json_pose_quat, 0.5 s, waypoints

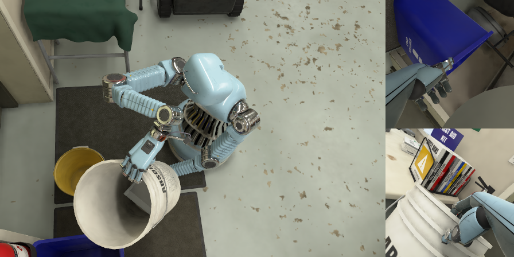R 630 9 955, 3 6 -100, 100 -2 3, 1, tips 17 79 124, 24 99 128, 7 94 129, -11 100 122, -27 113 106. L 679 -3 470, 51 -8 86, -86 5 51, 0, tips 66 -133 67, 25 -123 113, 5 -129 120, -14 -121 115, -33 -106 98. Camera 856 207 2078, -39 -13 -91, -59 79 14
{"right": {"position": [0.630, 0.009, 0.955], "rotation": [0.008, -0.715, -0.698, -0.032], "gripper": 0.001, "thumb": [0.017, 0.079, 0.124], "index": [0.024, 0.099, 0.128], "middle": [0.007, 0.094, 0.129], "ring": [-0.011, 0.100, 0.122], "little": [-0.027, 0.113, 0.106]}, "left": {"position": [0.679, -0.003, 0.470], "rotation": [0.705, 0.210, 0.164, 0.658], "gripper": 0.000, "thumb": [0.066, -0.133, 0.067], "index": [0.025, -0.123, 0.113], "middle": [0.005, -0.129, 0.120], "ring": [-0.014, -0.121, 0.115], "little": [-0.033, -0.106, 0.098]}}

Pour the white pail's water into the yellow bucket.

{"right": {"position": [0.629, 0.006, 0.903], "rotation": [0.022, -0.715, -0.699, -0.017], "gripper": 0.000, "thumb": [0.017, 0.090, 0.120], "index": [0.023, 0.090, 0.124], "middle": [0.006, 0.087, 0.125], "ring": [-0.011, 0.099, 0.121]}, "left": {"position": [0.672, -0.012, 0.468], "rotation": [0.704, 0.220, 0.175, 0.652], "thumb": [0.066, -0.133, 0.068], "index": [0.025, -0.124, 0.113], "little": [-0.033, -0.105, 0.098]}}
